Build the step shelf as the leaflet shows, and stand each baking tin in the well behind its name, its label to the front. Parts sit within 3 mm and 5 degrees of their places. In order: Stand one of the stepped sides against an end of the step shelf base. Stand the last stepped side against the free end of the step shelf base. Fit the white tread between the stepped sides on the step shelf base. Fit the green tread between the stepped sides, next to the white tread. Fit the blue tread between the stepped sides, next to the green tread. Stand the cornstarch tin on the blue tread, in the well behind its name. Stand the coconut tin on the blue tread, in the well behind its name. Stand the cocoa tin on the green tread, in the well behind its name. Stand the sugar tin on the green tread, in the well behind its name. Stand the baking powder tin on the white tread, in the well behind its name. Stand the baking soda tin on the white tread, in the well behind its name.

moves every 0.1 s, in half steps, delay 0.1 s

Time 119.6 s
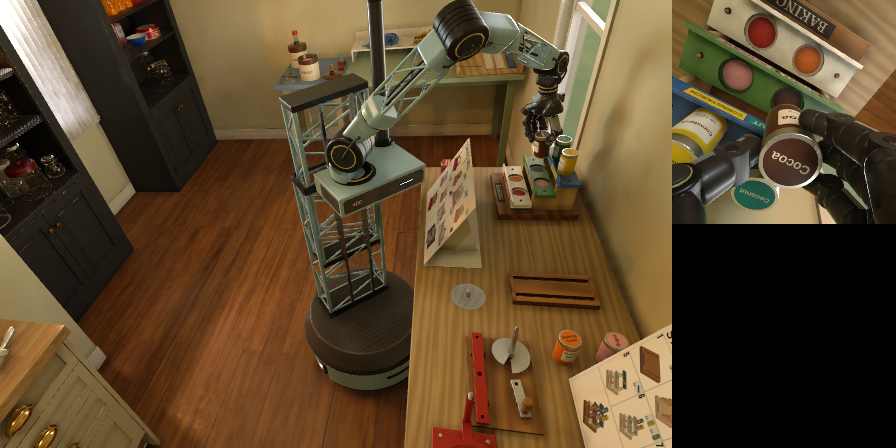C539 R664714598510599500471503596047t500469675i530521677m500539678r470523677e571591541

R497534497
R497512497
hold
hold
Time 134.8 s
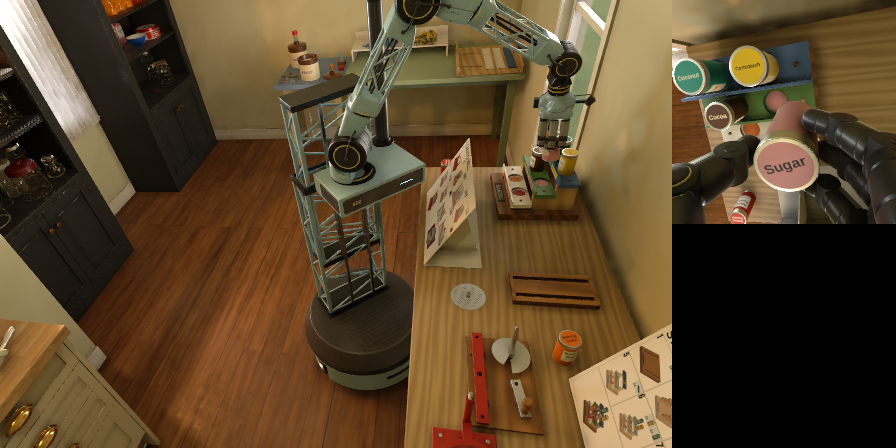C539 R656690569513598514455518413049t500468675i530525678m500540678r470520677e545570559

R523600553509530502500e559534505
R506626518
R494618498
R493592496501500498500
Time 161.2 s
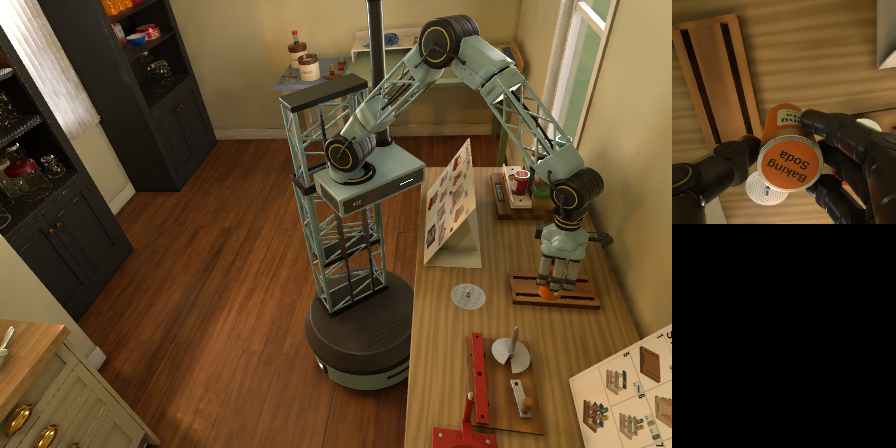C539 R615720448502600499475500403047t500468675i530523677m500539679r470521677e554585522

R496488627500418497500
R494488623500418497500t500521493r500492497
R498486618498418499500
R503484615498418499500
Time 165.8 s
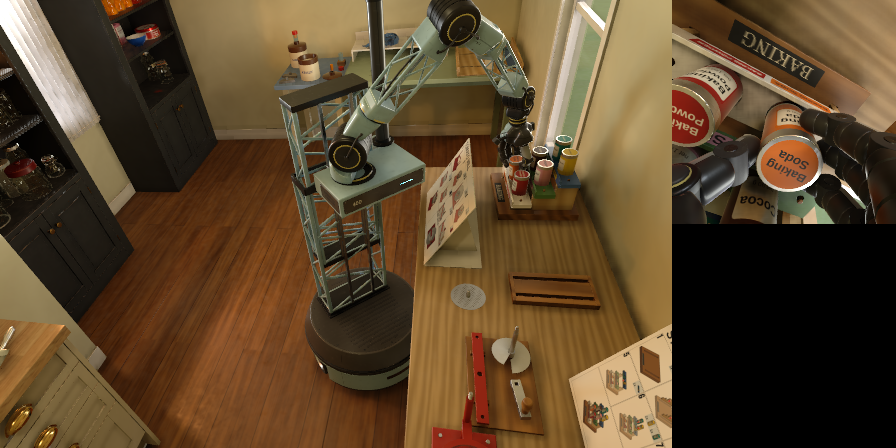C539 R645736600514599502473502596047t500468675i530522677m500538679r470521676e567584556

R508504496503500513500
R511506496501500514500
R508506499502500510500
R504504501500500506500
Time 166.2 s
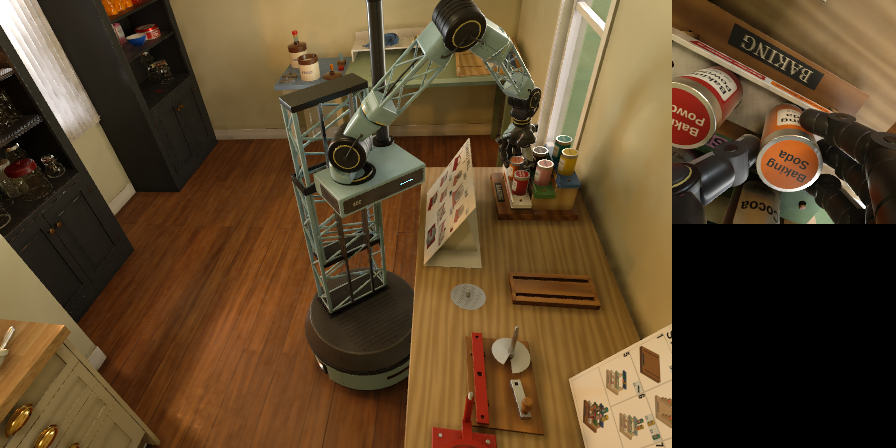C539 R646737600506600503473499596047t500468675i530522677m500538679r470521676e570588553

R500504500
R499504502500500500500
R499502502
hold
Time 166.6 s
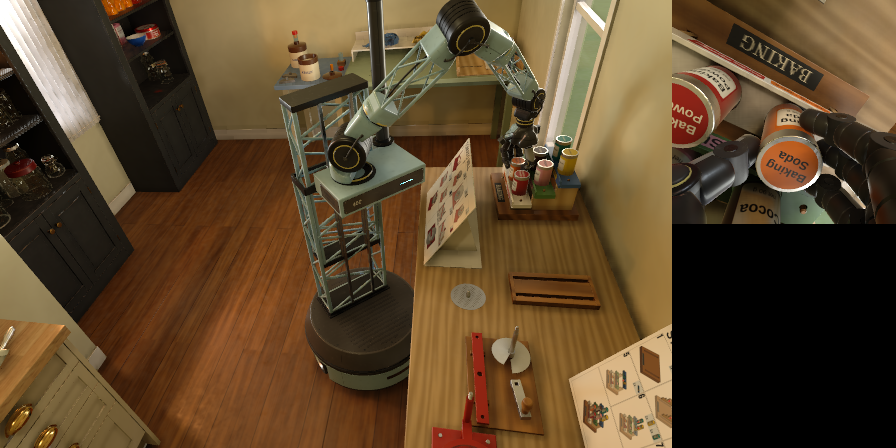C539 R647738600504600503473498596047t500468675i530522676m500538679r470521676e572590552

hold
Rt500496500i500508500m500510500r500508500
Rt500487499i500507499m500512500r500506498
Rt500484499i500506498m500514500r500506498
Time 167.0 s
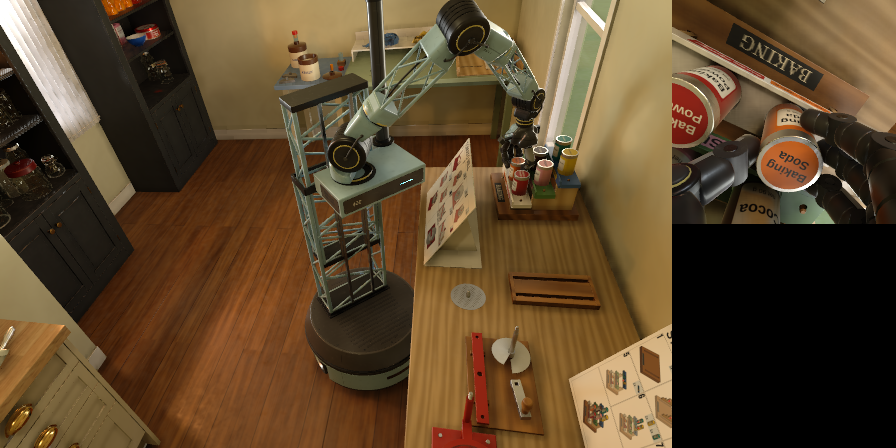C539 R647738600504600503473498596051t500467675i530524676m500541679r470523676e572590552

Rt500485499i500507499m500512500r500506498
R498500499t500498500i500511501m500503500r500511501
Rt500506501i500510503m500498500r500510503
Rt500513502r500506503
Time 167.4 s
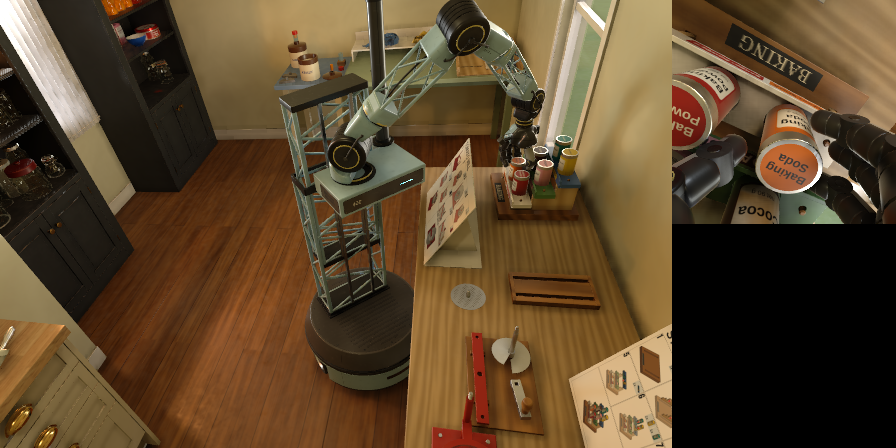C539 R646738600504600503473498596075t500454675i530534676m500553679r470532675e572590552

R500500500m500497499r500502502
Rt500507501
hold
hold
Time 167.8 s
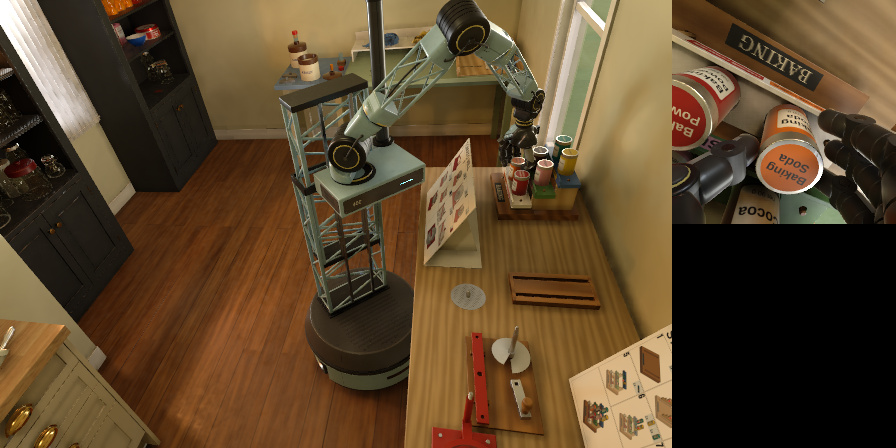C539 R646738600504600503473498596060t500465676i530539678m500549678r470536678e572590552

hold
R498486499
R498470496
R498448496
R497434500
R492412504
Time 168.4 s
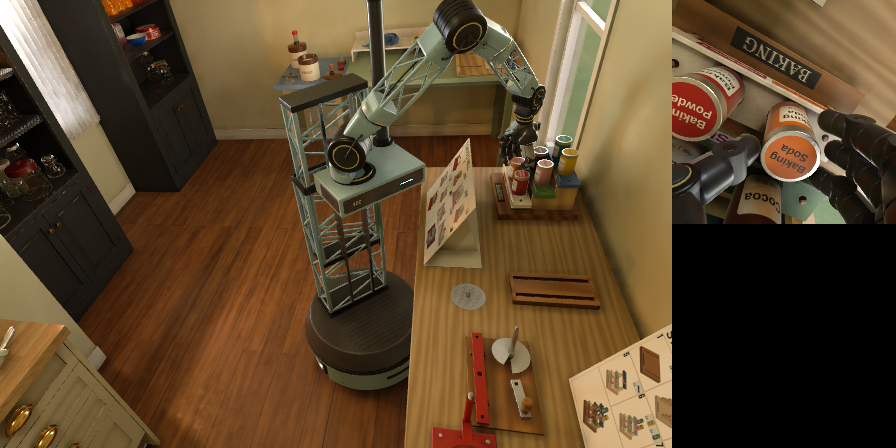C539 R646731600504600503473498596060t500466676i530539678m500549678r470536678e567585551

R479394503
R463388503
R451398506
R441414511
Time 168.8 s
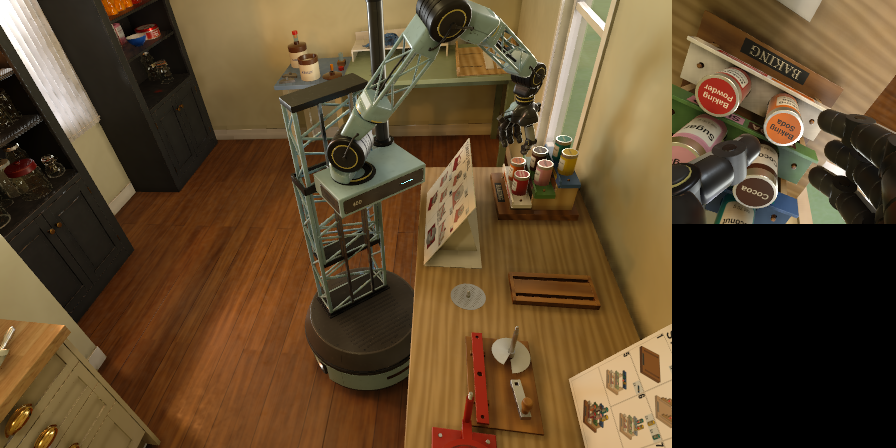C539 R643713600505600503473498596060t500466676i530539678m500549678r470536678e557577551

R439432511
R448464509
R464494506
R482510503
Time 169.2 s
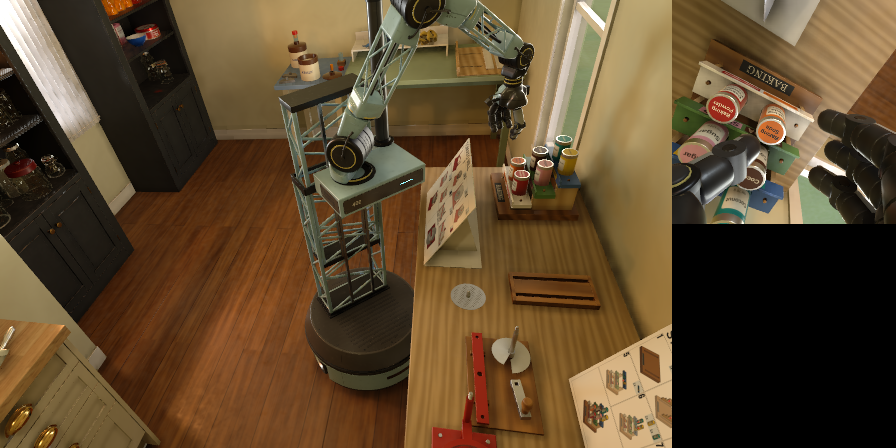C539 R630699602505600503473498596060t500466676i530539678m500549678r470536678e541568554

R492506501
hold
hold
hold
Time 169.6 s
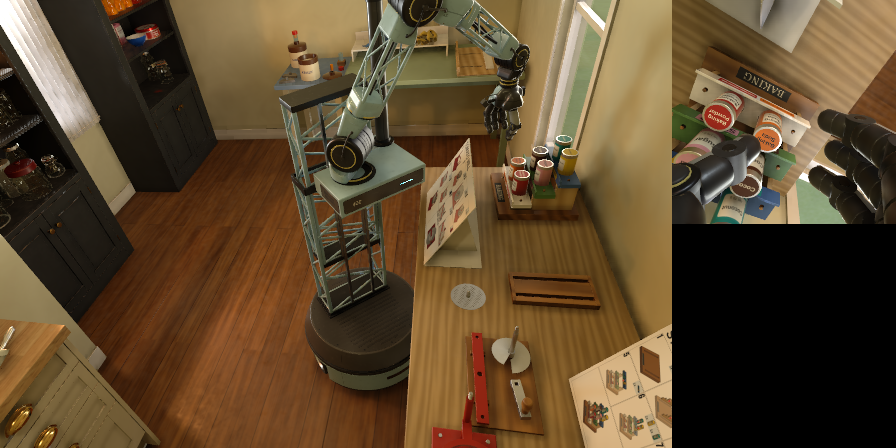C539 R629700603504600503473498596060t500466676i530539678m500549678r470536678e540568554

hold
hold
hold
hold
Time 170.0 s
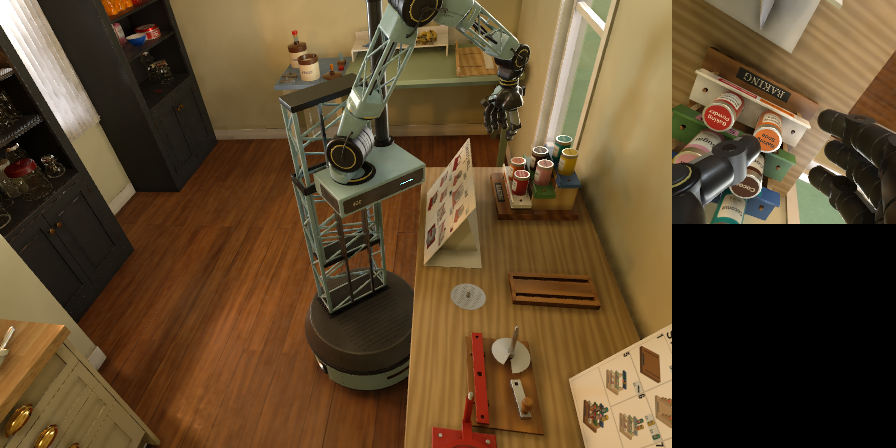C539 R629700603504600503473498596060t500466676i530539678m500549678r470536678e540568554

hold
hold
hold
hold
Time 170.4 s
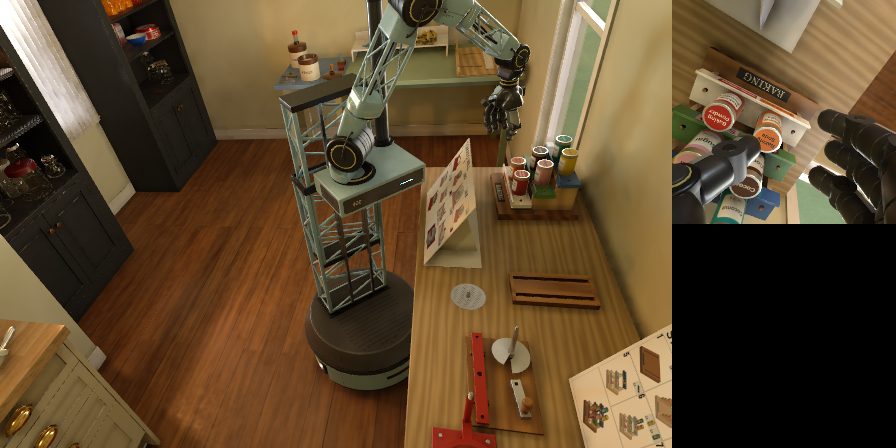C539 R629700603504600503473498596060t500466676i530539678m500549678r470536678e540568554

done
